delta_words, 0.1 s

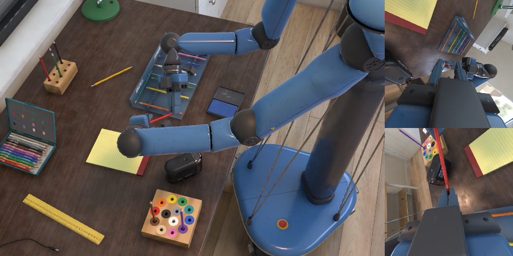R -89 1215 931, 3 66 -75, -80 46 38, 6. L -165 1157 837, 11 64 76, -13 -75 65, 32. Base. Camera 1357, -2 82 58, 100 2 0

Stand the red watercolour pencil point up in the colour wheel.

R right 0 tipaway 0 close 6 L down 2 away 3 tipaway 0 B500500500
